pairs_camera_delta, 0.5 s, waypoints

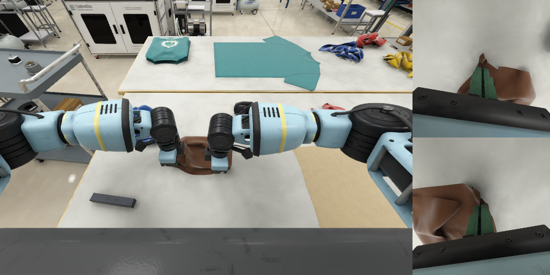R 40 111 580, 0 62 79, -2 79 -62, 3. L -117 93 595, 0 62 79, 1 -79 62, 2. Base. Head 0 52. Camera 1359, 0 -62 -79

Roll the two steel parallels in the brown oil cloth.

R: position x=+0 y=-9 z=-5 rotation rx=+0.4 ry=+0.2 rz=+0.0 grip=-3 | L: position x=-2 y=-9 z=-5 rotation rx=+0.3 ry=-0.1 rz=+0.1 grip=+3 | base forward=+0 left=+0 turn_left=+0.0 | head pan=-0.1 tilt=-0.1
